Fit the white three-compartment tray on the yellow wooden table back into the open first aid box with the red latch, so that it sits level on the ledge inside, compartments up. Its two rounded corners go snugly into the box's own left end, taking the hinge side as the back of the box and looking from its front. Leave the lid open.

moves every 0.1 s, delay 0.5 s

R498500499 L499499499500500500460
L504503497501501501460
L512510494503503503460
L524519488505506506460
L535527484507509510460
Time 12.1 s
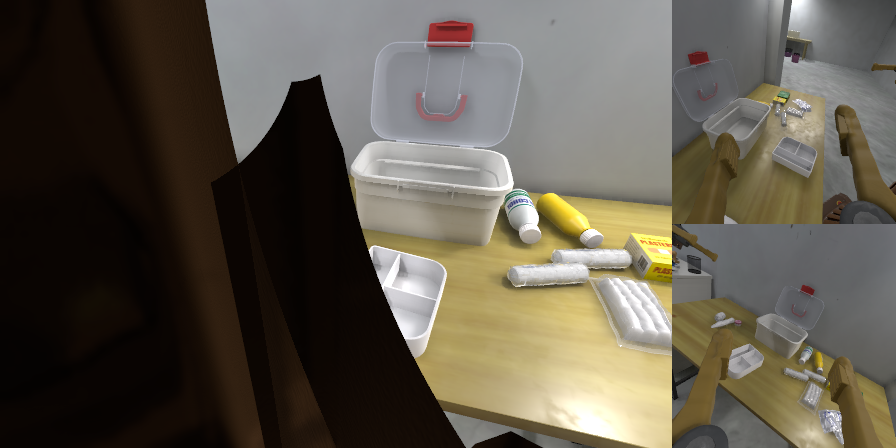C532 R557498264481515597598495520100e587429169 L462496354599517499506461408100e443427333 E560532

L544534480509511512475
L548539478510512514500
L550542477511512515500
L549544478511513516500
L548546478511513516500e542503503
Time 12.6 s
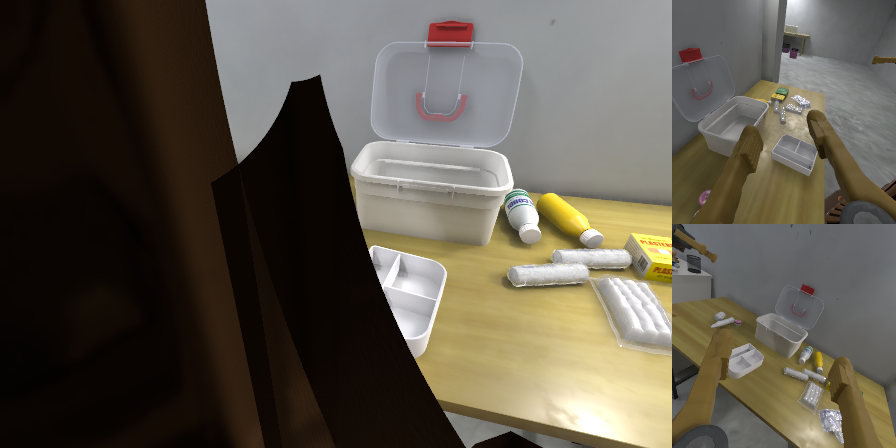C532 R556498264481515597598495520100e587429169 L467500352598520496504464407040e444426333 E560532

L547547479511513516500e544507504
L546549479511513516500e545511505
L545550480511513516500e545514505
L543551480512513516500e546517504
L541552481512513516500e549521503
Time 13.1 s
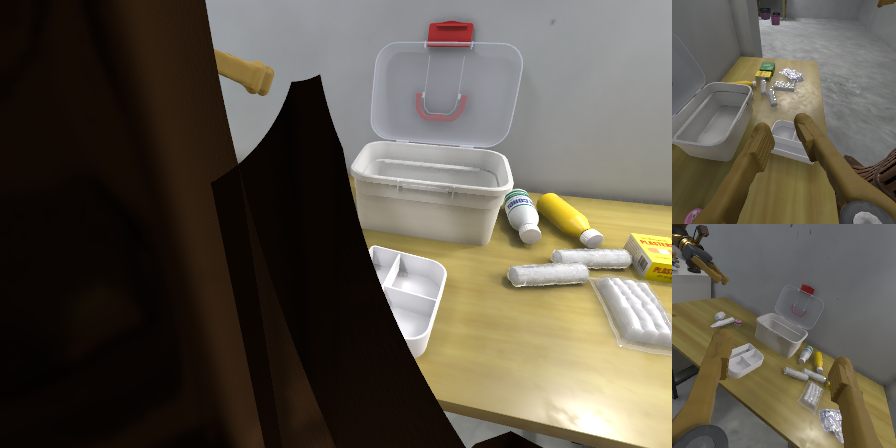C532 R556498264481515597598495520100e587429169 L486515345591539485494476403024e454424333 E560532

L539554482512514516500e553525502
L538555483512514516500e556529500
L536556484512513516500e559532497
L534555485511512515500e560535493
L529550486510511513500e557534490
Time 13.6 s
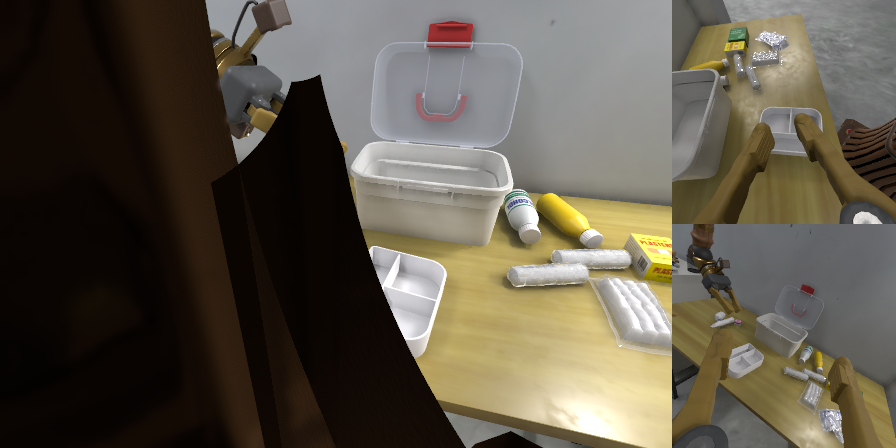C532 R556498264481515597598495520100e587429169 L505535337577559477480488403024e468428335 E560532

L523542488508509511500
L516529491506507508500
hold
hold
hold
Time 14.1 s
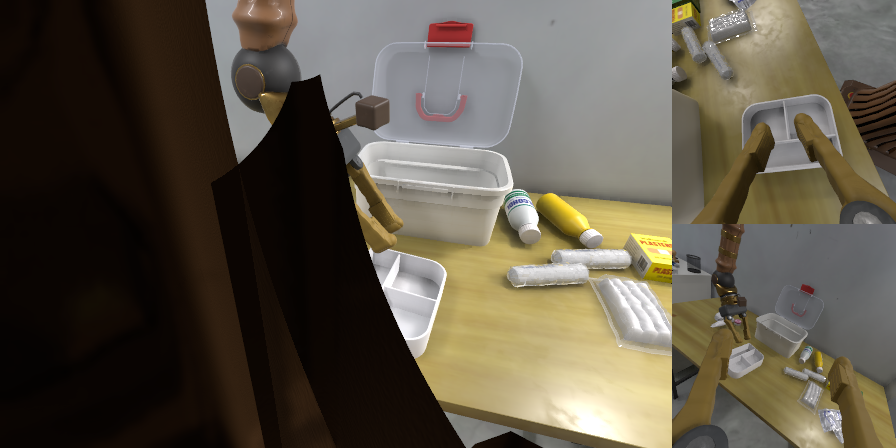C532 R556498264481515597598495520100e587429169 L520557331558577475464497407024e486438336 E560532

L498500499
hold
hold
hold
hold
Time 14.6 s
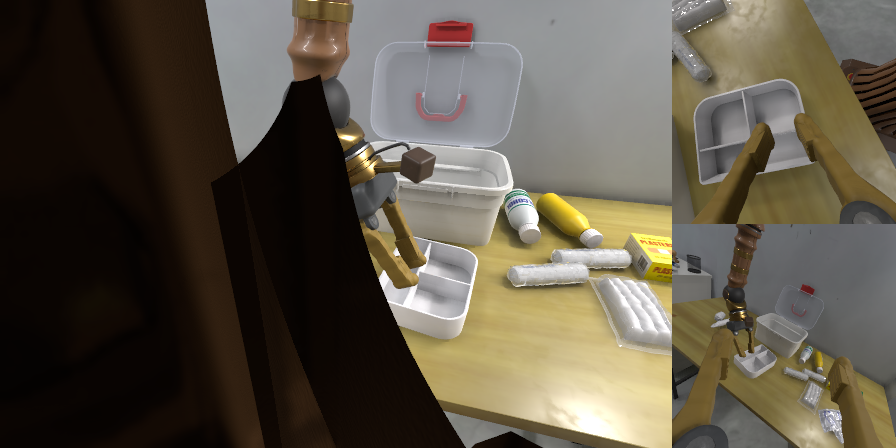C532 R556498264481515597598495520100e587429169 L525566328549584476457499410024e498444333 E560532

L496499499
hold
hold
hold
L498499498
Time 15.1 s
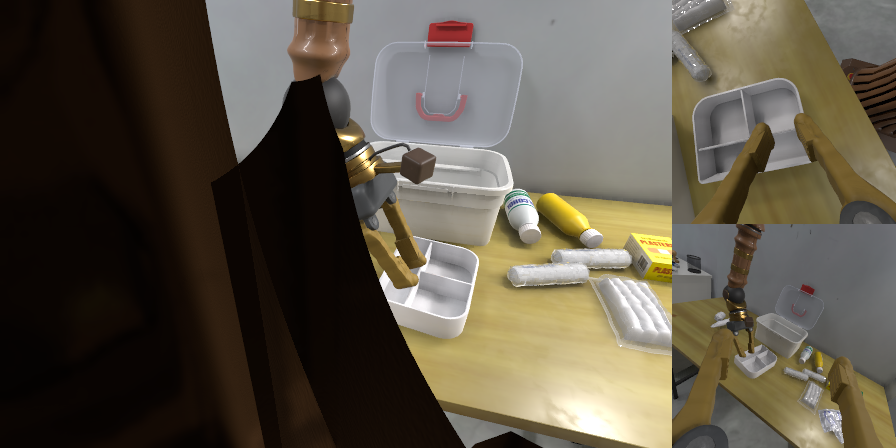C532 R556498264481515597598495520100e587429169 L525566328549584476457500410024e498444333 E560532

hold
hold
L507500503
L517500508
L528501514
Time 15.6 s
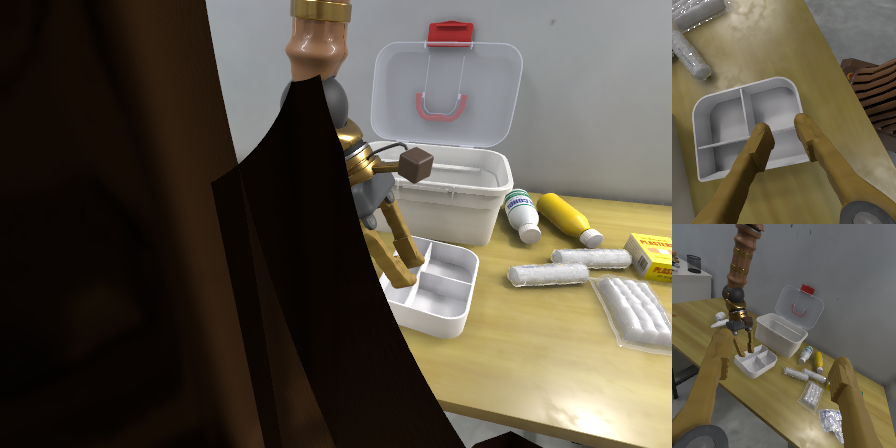C532 R556498264481515597598495520100e587429169 L525566329550584476457500410024e497444333 E560532

L534502518
L533510516
L526519511e525530493
L517525505e523535495
L509526501
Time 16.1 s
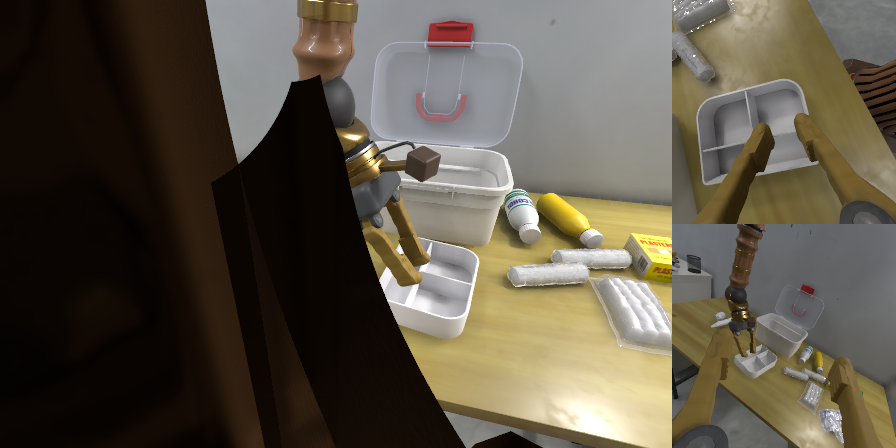C532 R556498264481515597598495520100e587429169 L528566330550584476457499410024e498444333 E560532

L504524499
L501521498
L500515498
hold
hold
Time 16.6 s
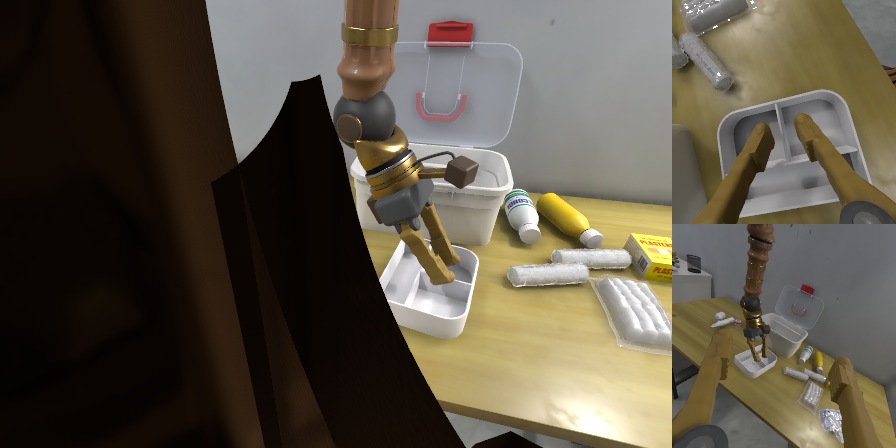C532 R556498264481515597598495520100e587429169 L538571335549584476457499410024e504450331 E560532

hold
hold
L498499499501500500476
hold
hold
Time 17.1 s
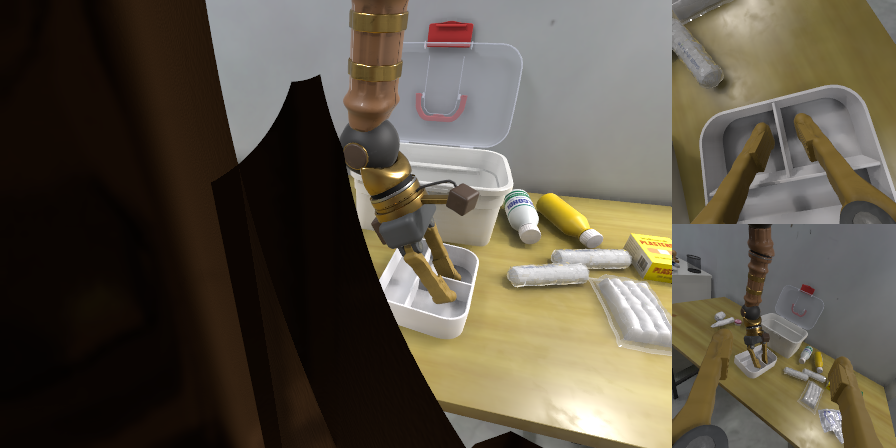C532 R556498264481515597598495520100e587429169 L540579335549584476457499410024e506458332 E560532

hold
L498493498
L498483498
L498473499500497500500
L498467501500490500500e500475493
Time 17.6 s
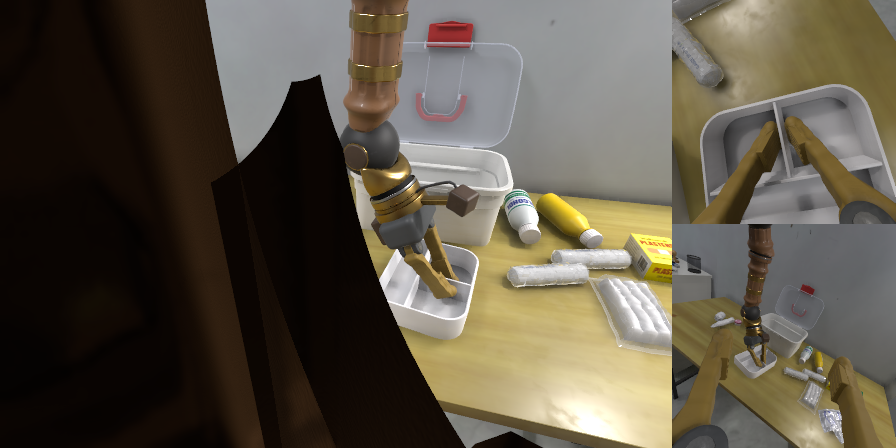C532 R556498264481515597598495520100e587429169 L540579335549584477457500410002e506458332 E560532

L498466501500484500500e498474493
L498469502500478500500e498476493
L498473502500476499500e500480492
L498475502500475500500
L498477503500475500500
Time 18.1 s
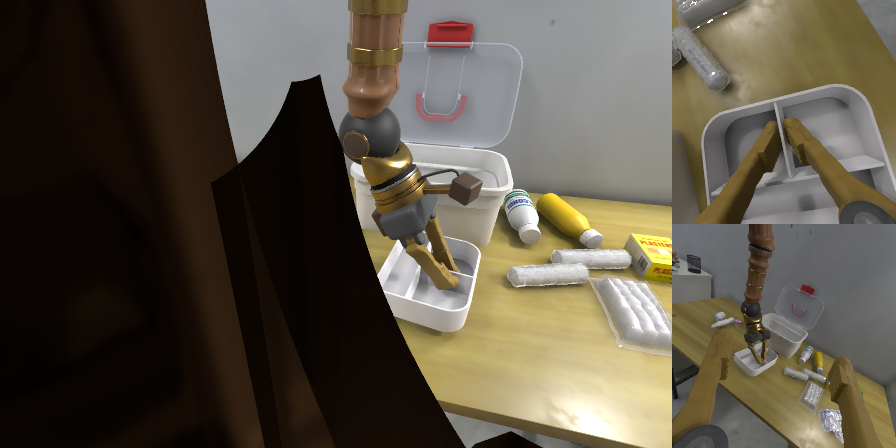C532 R556498264481515597598495520100e587429169 L540574335550584477458500409002e505454332 E560532

L498477503500474500500
L498477505500474500500
L497477506500474500500
L497477507500474500500
L497477507500474500500
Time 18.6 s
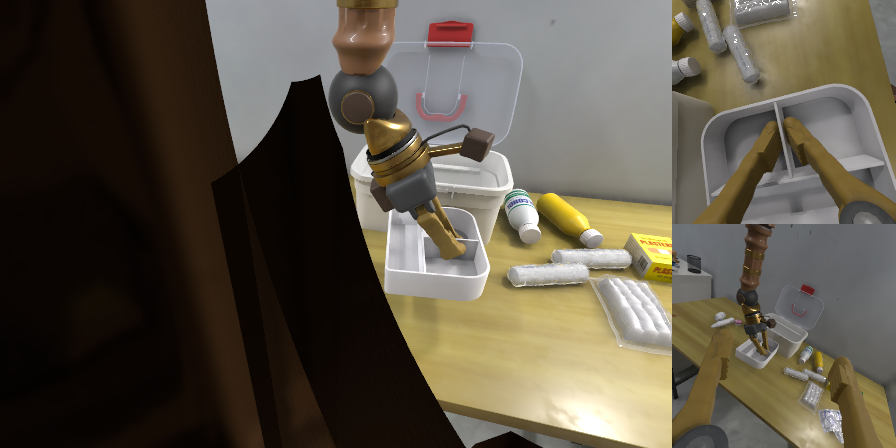C532 R556498264481515597598495520100e587429169 L540563337554584493487500401002e502442329 E560532

L497477507500474499500
L497477507500474500500
L496478507500474500500e520489468
L496478508500474500500e525491461
L496480509500474500500e529495457
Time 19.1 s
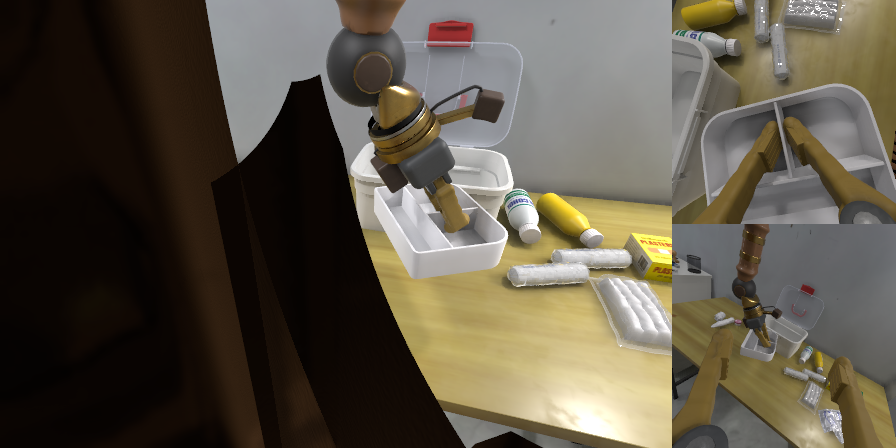C532 R556498264481515597598495520100e587429169 L540554340553584512522500402002e505433322 E560532

L496482511500474500500e529499457
L496484513500474500500e528504459
L495486515501474500500e526507462
L495489516501474500500e524511467
L494492518501474500500e522514473
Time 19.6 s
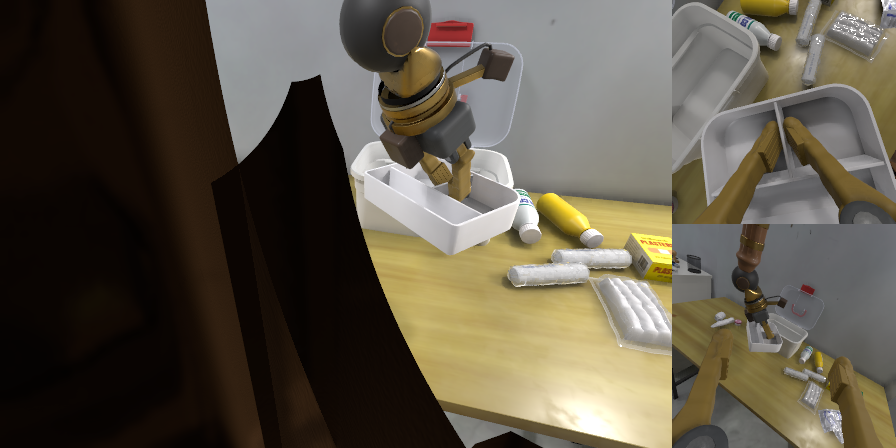C532 R556498264481515597598495520100e587429169 L539546343546584529554500416002e510425310 E560532

L494495519500474500500e520517480
L494497521500474500500e517519486
L493498522500474500500e515519492
L493499523501474500500e512519498
L493499522501474500500e510518505
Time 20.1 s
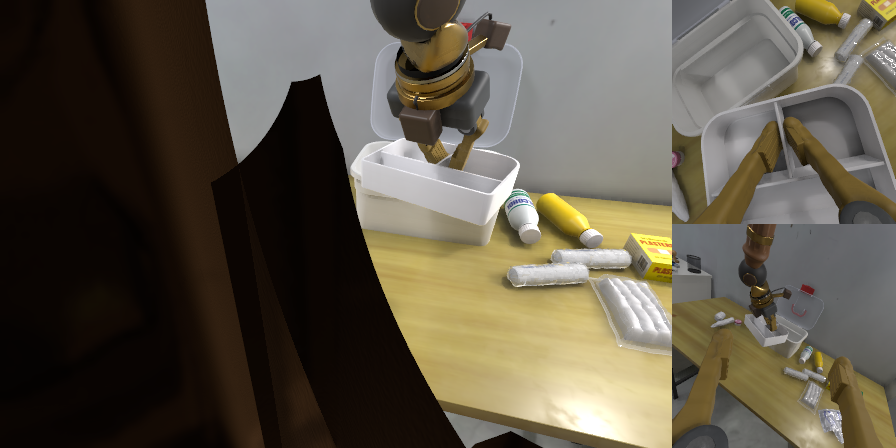C532 R556498264481515597598495520100e587429169 L538540348533584543580500440002e519424293 E560532

L493500522501474500500e507516511
L493500522500474500500e503514518
L492500522500474500500e500513524
L492500522500474500500e497512530
L492499522501474500500e493511535
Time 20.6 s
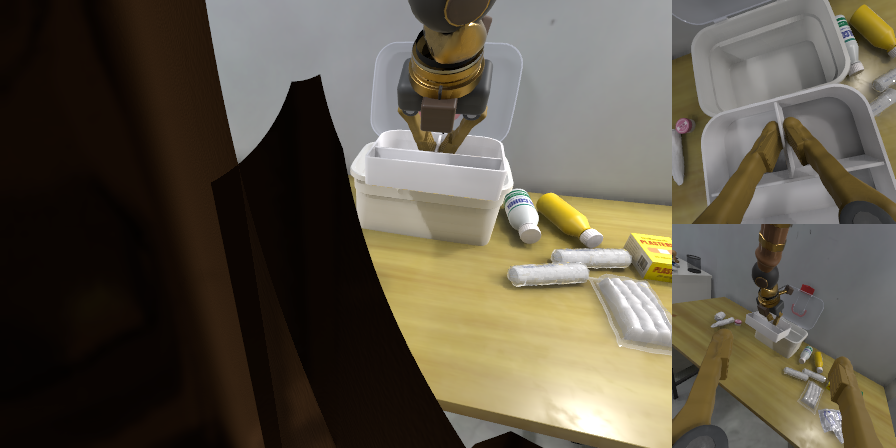C532 R556498264481515597598495520100e587429169 L536539357516584552596500471002e525428285 E560532

L493500522501474500500
L493500522500474500500e487512545
L493500522500474500500e484514549
L493499521500474500500e482516551
L492499521501474500500e483521548
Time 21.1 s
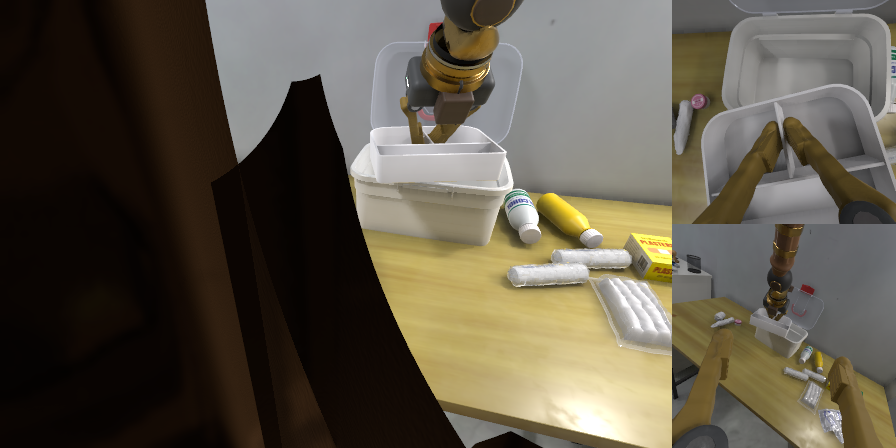C532 R556498264481515597598495520100e587429169 L533540366497584554600500506002e526431289 E560532

L493499521501474500500e483526547
L492500521501474500500e485531544
L493500521500475500500e486536543
L492499521500475499500e489539538
L493499520500475499500e492544534
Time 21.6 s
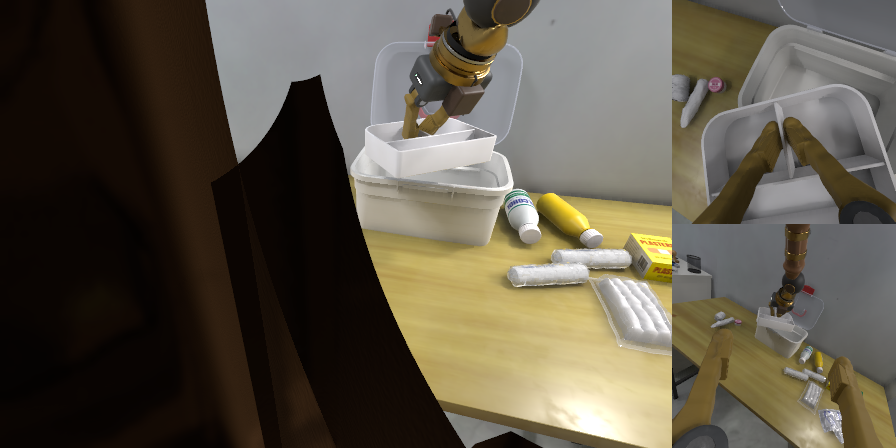C532 R556498264481515597598495520100e587429169 L532540374480584550593500537002e521432302 E560532

L493499517501477499500e495545530
L494499514501481500500e498544524
L494499509501487500500e499537518
Le502532511
L496498501500497500500
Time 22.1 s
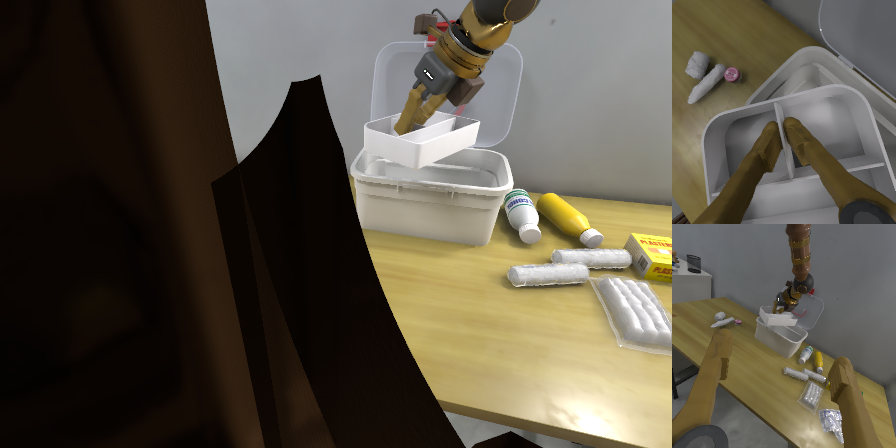C532 R556498264481515597598495520100e587429169 L529540383462584539572500569002e513438317 E560532

hold
hold
hold
hold
hold
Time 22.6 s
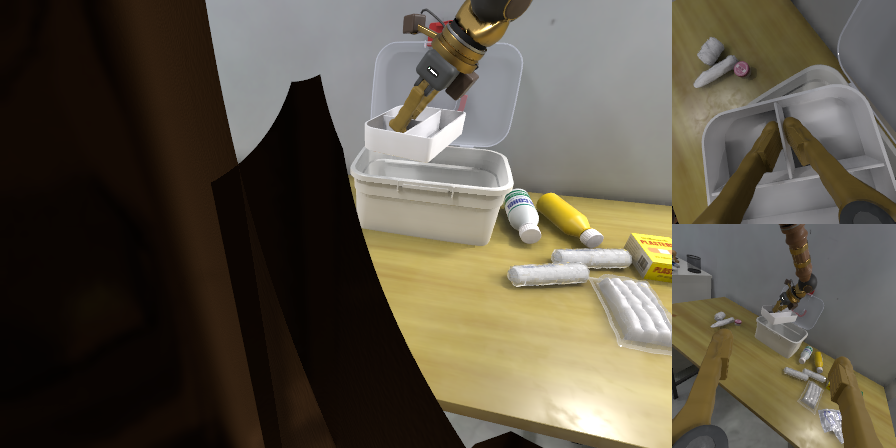C532 R556498264481515597598495520100e587429169 L528540388455584531556500583002e510446325 E560532

hold
L499499498
hold
hold
hold
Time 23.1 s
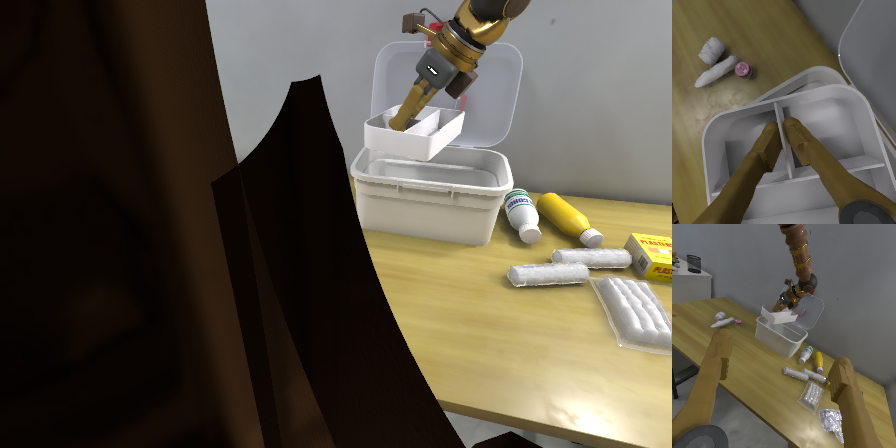C532 R556498264481515597598495520100e587429169 L528540389454584530556500583002e509446325 E560532

hold
L498498499
R497503499e503509501 L498497499e507523501
R498508499e503515501 Le506524501
R497514500e503521501 Le505526500
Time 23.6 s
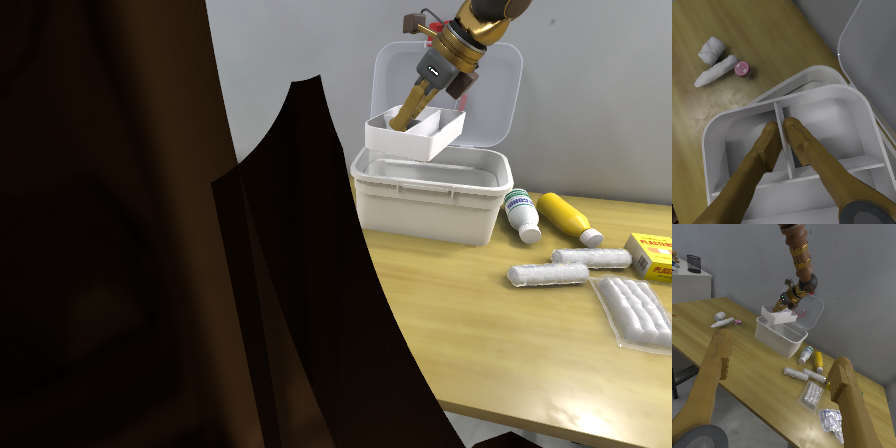C532 R556498264481515597598495520100e587429169 L528540389454584530556500583002e509446325 E560532

R498518500e503525501 Le503527500
R497522500e503529501 L498498498e503529500
R497524499e503530500 Le502530500
R497524499e504531500 Le503530500
R498522499e504528500 Le503530501
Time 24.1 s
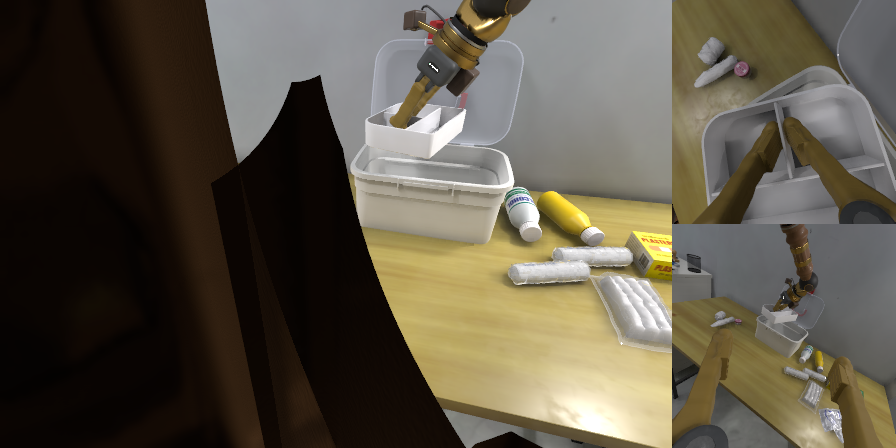C532 R556498264481515597598495520100e587429169 L528539389454584530556500583002e509445325 E560532

R498518500e504525501 L498499498e505529502
R498513500e504520501 Le506527502
R497508500
hold
hold
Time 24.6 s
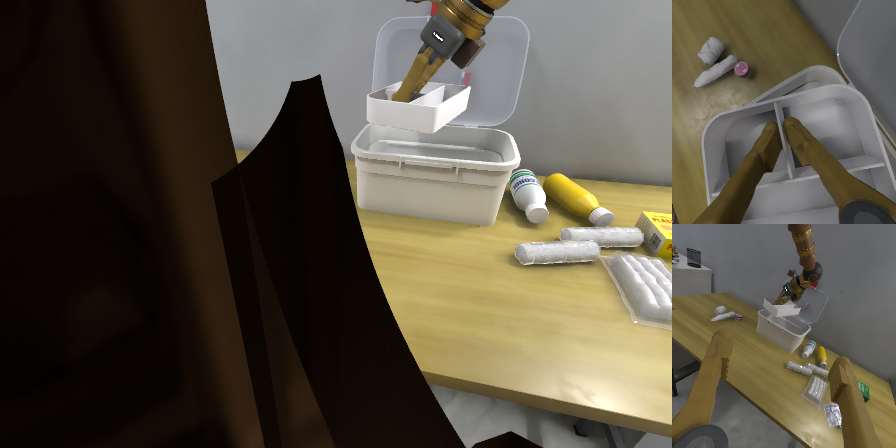C532 R557498264481515597598495520100e587428169 L528529389455584530556500583002e508439324 E560532

hold
hold
E400500
hold
R498499499
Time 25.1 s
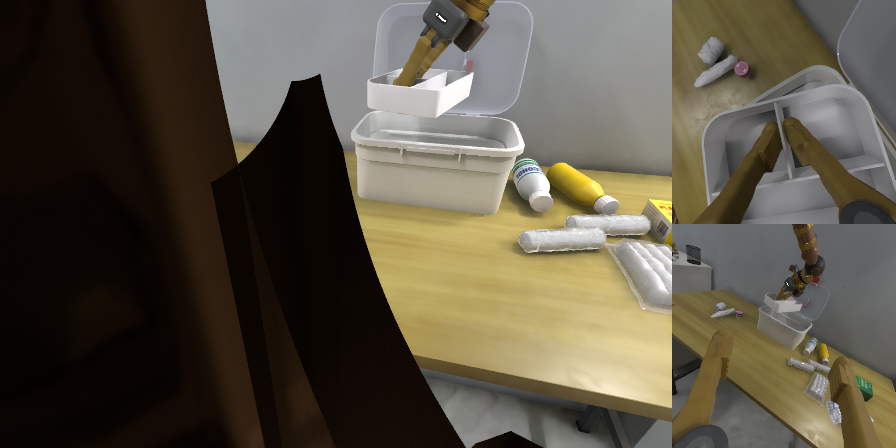C532 R557498264481515597598495520100e587429169 L528525389455584530556500583002e507437323 E560532

hold
hold
hold
L494502500500494500500
L489506503500488500500
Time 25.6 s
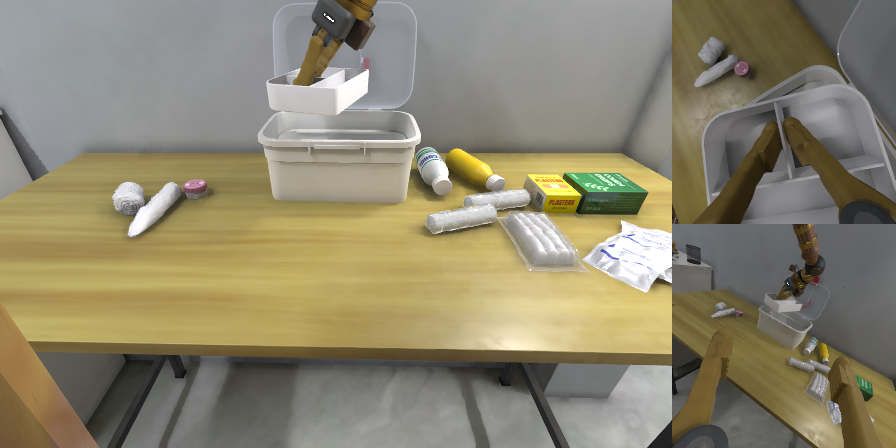C532 R543498277455515588588495546100e599429195 L482525389448584516530500595002e479437320 E544532

L483511506500482501500e496555522
L480514508500479501500e493565524
L480518506500481501500e492568523
L482520503500484500500
L487523500500490500500
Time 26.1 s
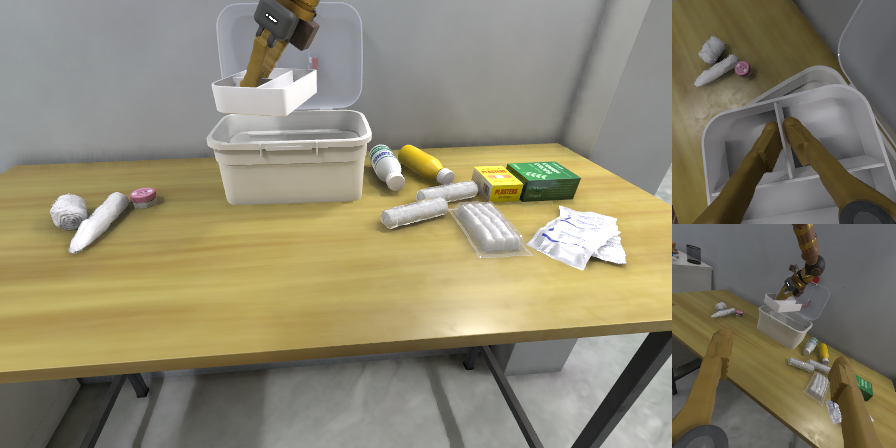C532 R540498280449515585585495552100e601429201 L470525388447584512522500598002e472437318 E540532

L491523497
L495524496
L496523495
L496521494
L495518494
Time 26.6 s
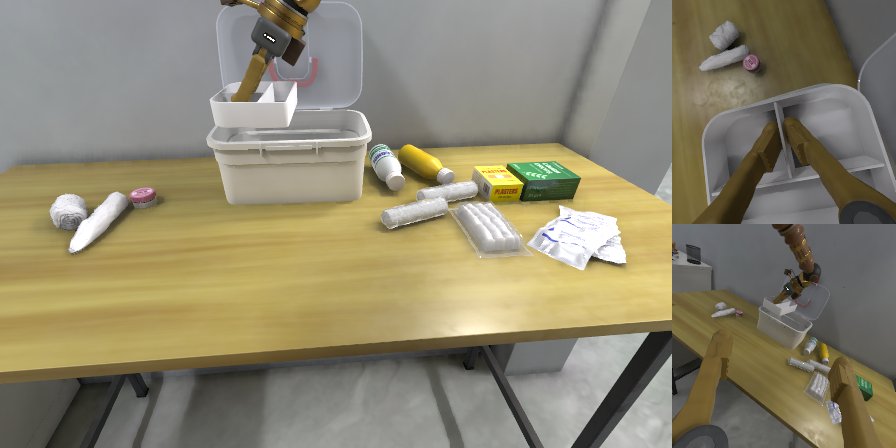C532 R540498280449515585585495552100e601429201 L464532391445583497497501600002e468451325 E540532

L495512494
hold
hold
hold
hold
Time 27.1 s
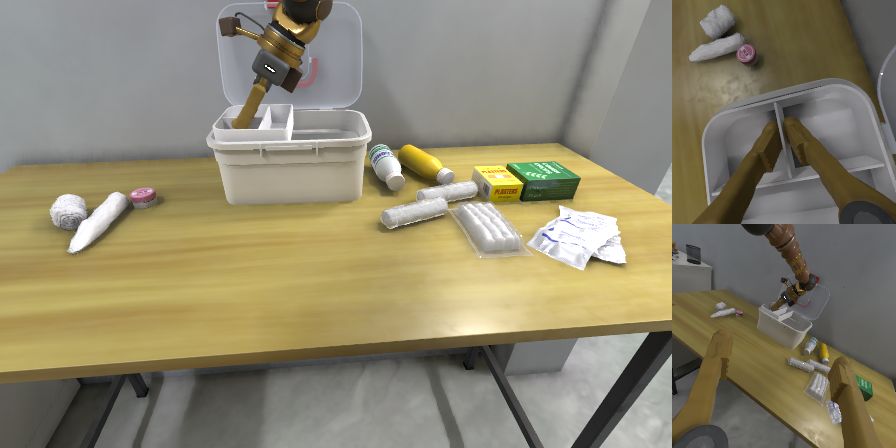C532 R540498280449515585585495552100e601429201 L463542392445583496494502600002e468461327 E540532

L497498494500499501518
hold
hold
hold
Le503524500
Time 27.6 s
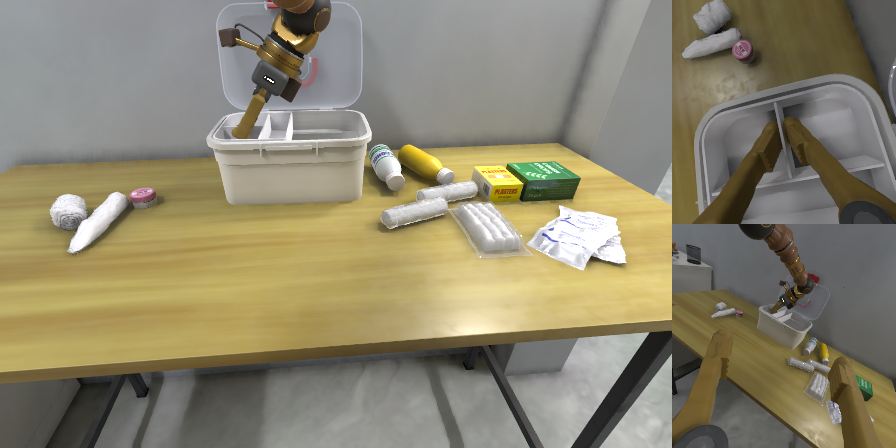C532 R540498280449515585585495552100e601429201 L462545392445584496494501600002e468463327 E540532

Le499525501
L497497494e495526502
Le492528503
Le490530504
Le496529502
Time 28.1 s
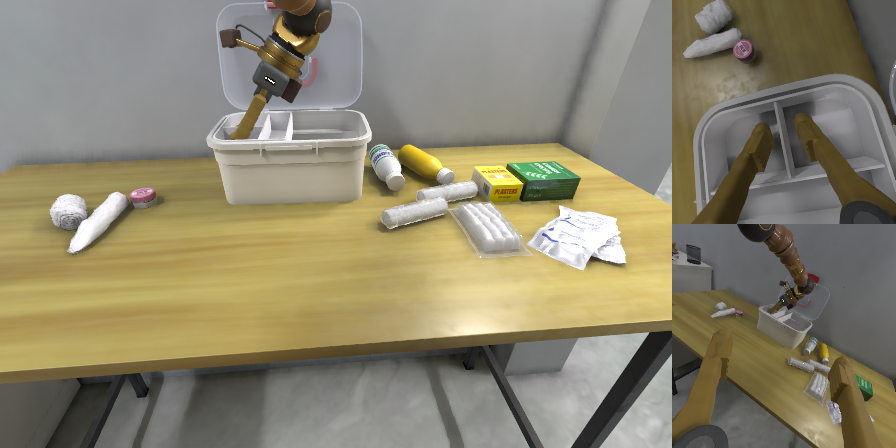C532 R540498280449515585585495552100e601429201 L463545392445583495493502600024e468465327 E540532

Le499528500
L497497494e499528500
Le499528500
Re503506503 Le484543503
Le482546502
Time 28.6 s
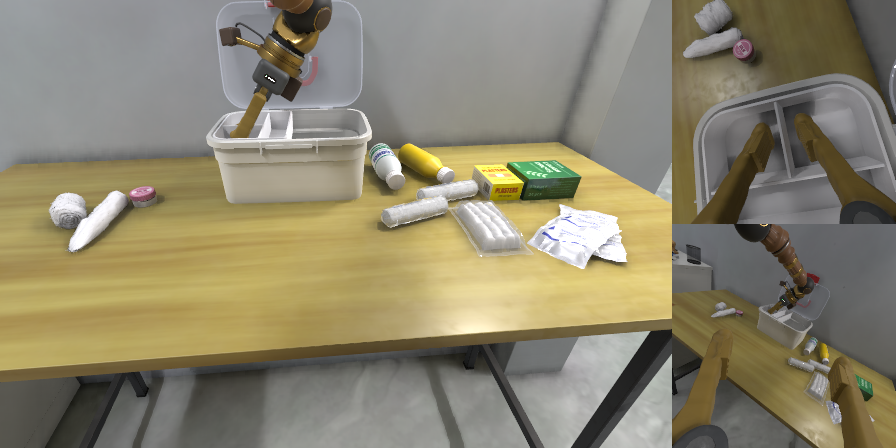C532 R540497280449515585585495552100e601429201 L463544392445583495493501600024e464465328 E540532

L495497495501500500500e481550504
Le487546501
Le498540499
L491496495e509533497
Le516529496
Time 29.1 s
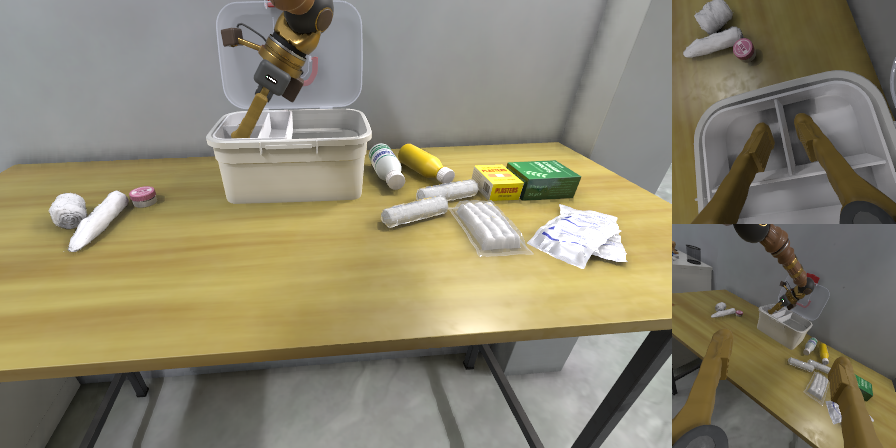C532 R540497280449515585585495552100e601429201 L464545391445583495495502600024e463465329 E540532

L497499493500500500500e520527496
Le522525496
Le524524495
hold
Le527520495
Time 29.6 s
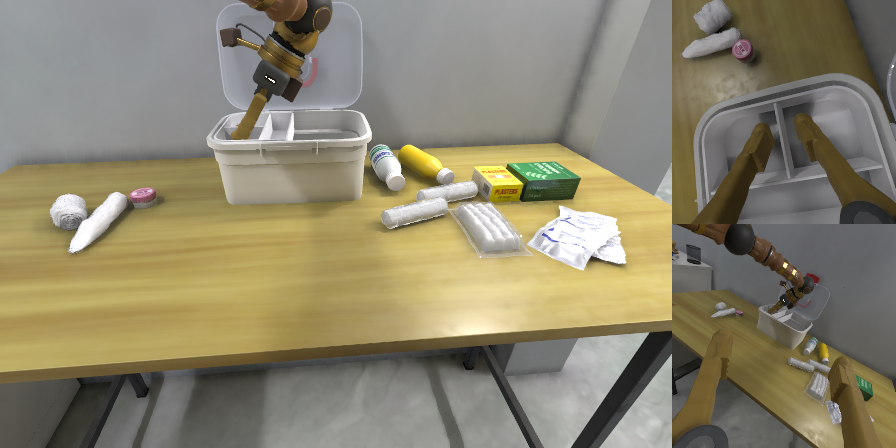C532 R540498280449515585585495552100e601429201 L463545392445583496494501600024e451477330 E540532

L499500494e529519494
Le530519494
L499496493
L501488493
L504477493
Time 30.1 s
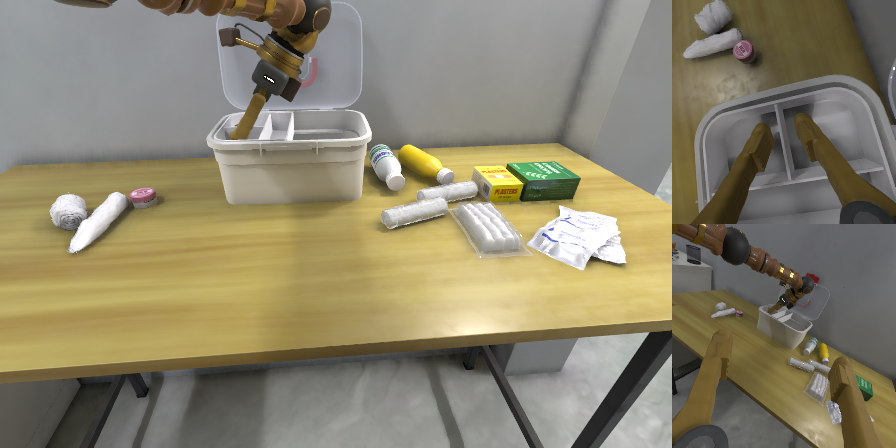C532 R540498280449515585585495552100e601429201 L462545392445583495494501600024e449484329 E540532

L508466495
L513455495
L518446495
L522439496501500499500
L522439495500500499500e554458497
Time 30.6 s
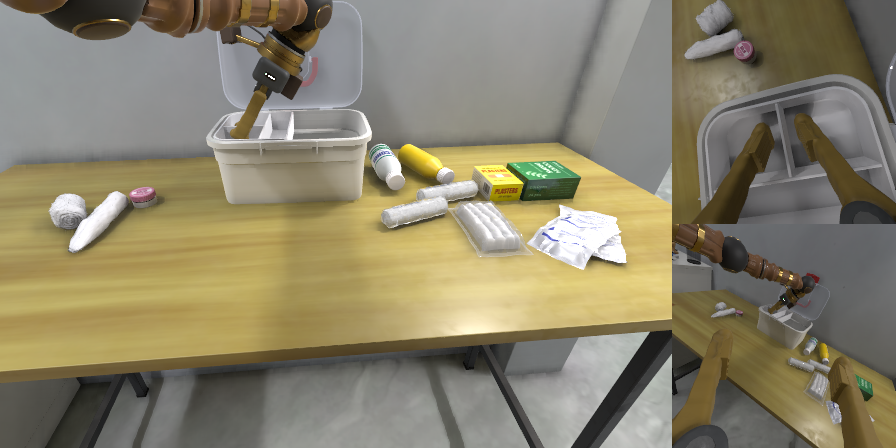C532 R540497280449515585585495552100e601429201 L463543392445583495494502600024e450490328 E540532

L520445493499500500500e561458493
L514454489497499501500e565462488
L508466487e559471486
L501480485e546482487
L497491485e531491490
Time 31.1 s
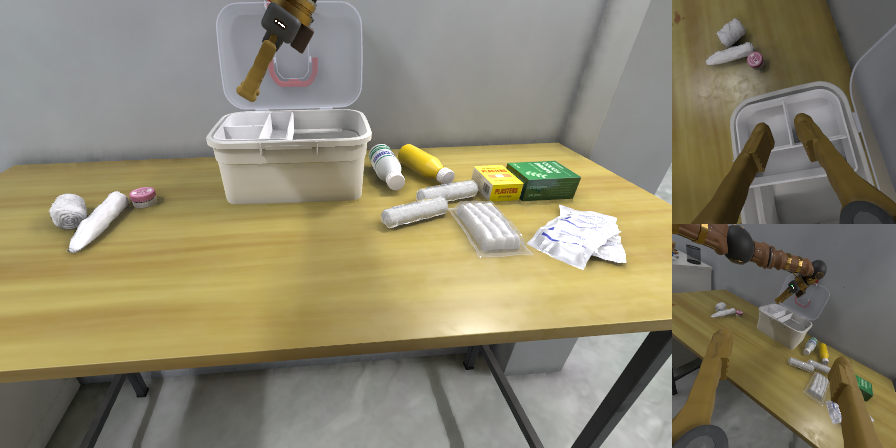C532 R540497280449515585585495552100e601429201 L468527392445583495493501600024e453482329 E540532

L494497485500500501500e521498493
Le517500495
hold
hold
hold
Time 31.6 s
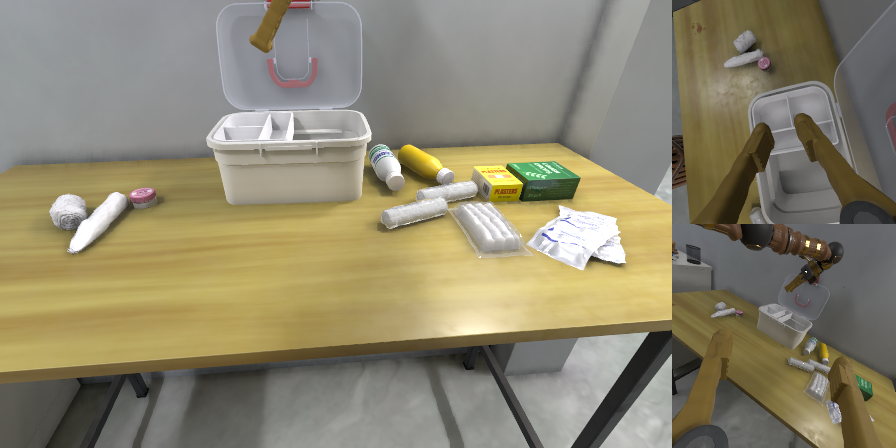C532 R540498280449515585585495552100e601429202 L475510393445583492492504600024e468469328 E540532

hold
hold
hold
hold
hold
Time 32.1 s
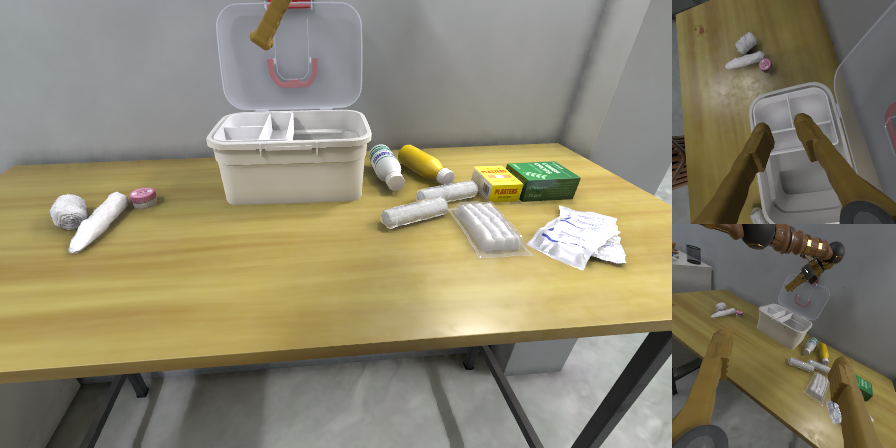C532 R540498280449515585585495552100e601429201 L475509393444582492492504600024e470468327 E540532

hold
hold
hold
hold
hold
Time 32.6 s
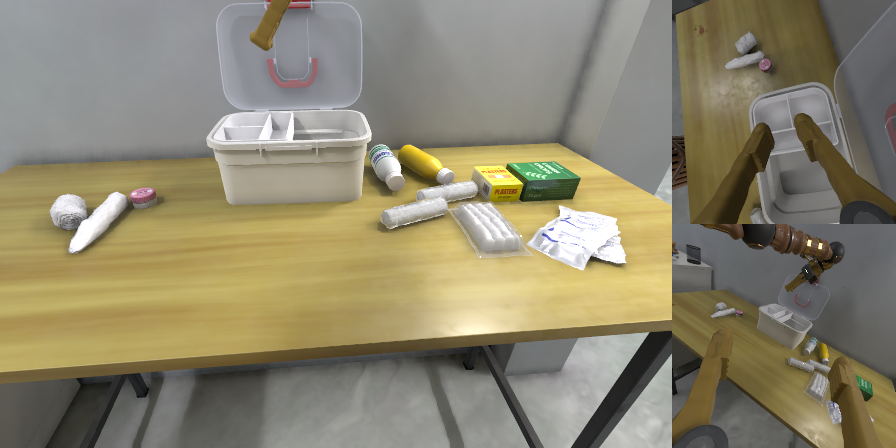C532 R540498280449515585585495552100e601429201 L475510393444582492492504600024e470468327 E540532

hold
hold
hold
hold
hold
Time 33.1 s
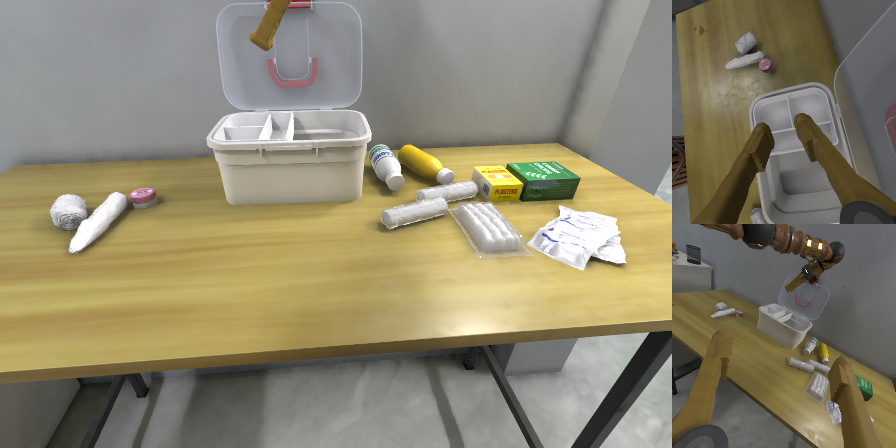C532 R540498280449515585585495552100e601429201 L475510393444582492492504600024e470468327 E540532

done
